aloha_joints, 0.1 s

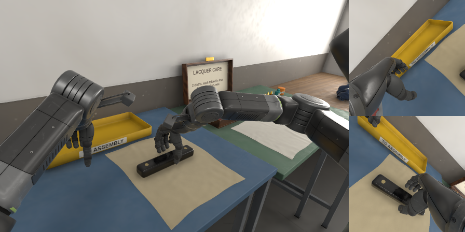R joints 101 38 -84 106 59 -81 67, 562 -114 35, -1 0 -100, 100 5 -1, 56, tips 15 11 125, 21 82 126, 4 82 125, -12 83 122, -27 85 110. L joints 92 28 -62 88 54 -87 43, 632 110 85, 2 0 -100, -99 14 -2, 70, tips 15 -4 125, 21 -89 125, 4 -90 125, -12 -90 122, -28 -92 108. Torso joints 180. Base. Camera 123 261 432, 68 -60 -42, -63 -77 8
[1.600, 0.482, -1.075, 1.532, 0.936, -1.520, 0.756, 0.73, 0.015, -0.004, 0.125, 0.021, -0.089, 0.125, 0.004, -0.090, 0.125, -0.012, -0.090, 0.122, -0.028, -0.092, 0.108, 1.757, 0.661, -1.463, 1.857, 1.035, -1.413, 1.166, 0.58, 0.015, 0.011, 0.125, 0.021, 0.082, 0.126, 0.004, 0.082, 0.125, -0.012, 0.083, 0.122, -0.027, 0.085, 0.110, 0.180, 0.000, 0.000, 0.000]

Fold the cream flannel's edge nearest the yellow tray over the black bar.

[1.599, 0.386, -1.101, 1.463, 0.891, -1.507, 0.785, 0.74, 0.015, -0.003, 0.125, 0.021, -0.090, 0.125, 0.004, -0.090, 0.125, -0.012, -0.090, 0.122, -0.028, -0.092, 0.108, 1.770, 0.733, -1.426, 1.780, 1.095, -1.357, 0.995, 0.64, 0.015, 0.009, 0.125, 0.021, 0.084, 0.126, 0.004, 0.085, 0.125, -0.012, 0.085, 0.122, -0.027, 0.087, 0.110, 0.180, 0.000, 0.000, 0.000]
